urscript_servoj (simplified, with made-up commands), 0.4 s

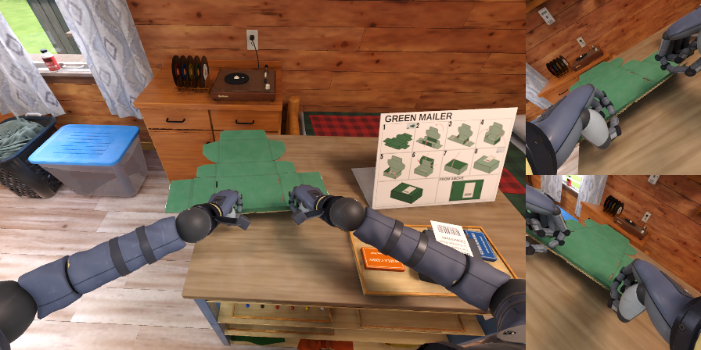R joints 14 48 -38 115 17 -49 55, 519 -195 46, 22 23 -95, 97 4 23, 0, tips 17 41 105, 19 50 107, 6 43 71, -10 40 63, -21 39 57. L joints 51 26 -81 100 14 -49 71, 540 -36 45, 14 -29 -95, -91 33 -24, 0, tips 18 -35 108, 19 -53 107, 7 -45 63, -10 -42 56, -22 -42 51. Torso joints 759. Base. Head -12 46. Camera 128 -16 631, 68 -15 -72, -22 -98 0
right: servoj([0.2495, 0.8384, -0.6579, 2.0100, 0.2932, -0.8519, 0.9553])
right: rq_move(255)
right: set_thumb([0.017, 0.041, 0.105])
right: set_index([0.019, 0.050, 0.107])
right: set_middle([0.006, 0.043, 0.071])
right: set_ring([-0.010, 0.040, 0.063])
right: set_little([-0.021, 0.039, 0.057])
left: servoj([0.8901, 0.4612, -1.4066, 1.7387, 0.2505, -0.8632, 1.2330])
left: rq_move(255)
left: set_thumb([0.018, -0.035, 0.108])
left: set_index([0.019, -0.053, 0.107])
left: set_middle([0.007, -0.045, 0.063])
left: set_ring([-0.010, -0.042, 0.056])
left: set_little([-0.022, -0.042, 0.051])
set_torso([0.759])
set_base([0.000, 0.000, 0.0000])
set_head([-0.2181, 0.8027])

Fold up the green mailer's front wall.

right: servoj([0.1951, 0.7854, -0.6883, 2.1071, 0.1994, -0.9206, 0.9733])
right: set_thumb([0.020, 0.054, 0.097])
right: set_index([0.023, 0.037, 0.098])
right: set_middle([0.006, 0.044, 0.066])
right: set_ring([-0.010, 0.040, 0.058])
right: set_little([-0.021, 0.040, 0.053])
left: servoj([0.8069, 0.6003, -1.3822, 1.9270, 0.1806, -0.9230, 1.2817])
left: set_thumb([0.020, -0.055, 0.092])
left: set_index([0.021, -0.041, 0.100])
left: set_ring([-0.011, -0.042, 0.056])
left: set_little([-0.021, -0.041, 0.052])
set_base([0.000, 0.000, -0.0002])
